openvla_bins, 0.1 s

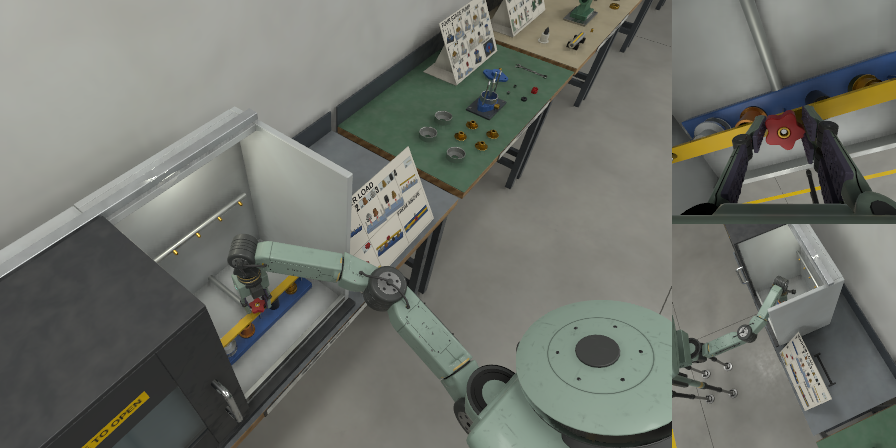R -227 228 1317, 0 65 76, 85 -40 34, 43. Base. Camera 1283, 0 -64 -76

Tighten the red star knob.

128 128 128 128 148 153 72 128 128 128
